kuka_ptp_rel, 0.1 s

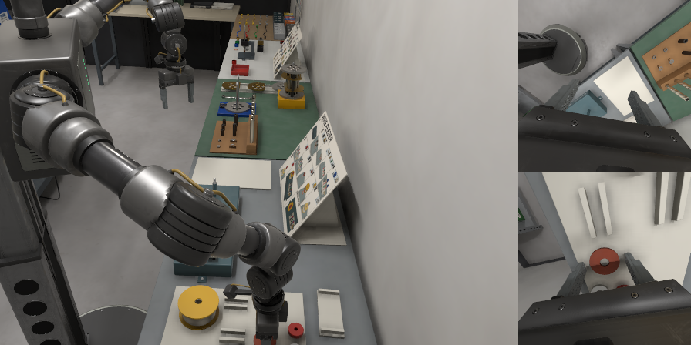R joints 80 59 -122 86 -49 -3 -42, 445 -506 875, 0 0 -100, 34 94 0, 70. L joints 123 43 -126 134 -65 9 -75, 399 294 1137, 0 0 -100, 95 32 0, 90. Torso joints 884. Camera 211 -1031 1705, 30 78 -54, 94 -33 4

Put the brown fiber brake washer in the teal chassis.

R: PTP_REL {A1 -0.23, A2 -0.12, A3 0.00, A4 -0.23, A5 0.20, A6 0.02, A7 -0.06}
